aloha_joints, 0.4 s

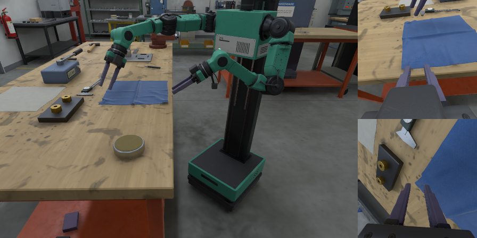R joints 91 28 -108 29 -68 48 102, 721 -251 944, 57 7 -82, -80 28 -53, 30. L joints 16 13 -37 119 21 -67 2, 516 -38 927, 58 -58 -57, -71 -71 0, 30. Torso joints 736. Camera 1148 578 1280, -64 -59 -49, -69 73 1
[0.272, 0.222, -0.650, 2.080, 0.365, -1.163, 0.034, 0.37, 1.595, 0.494, -1.881, 0.504, -1.195, 0.837, 1.776, 0.38, 0.736]

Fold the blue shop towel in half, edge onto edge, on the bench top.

[0.445, 0.089, -0.766, 2.013, 0.321, -1.465, 0.169, 0.37, 1.635, 0.390, -1.945, 0.331, -1.250, 1.063, 1.317, 0.38, 0.736]
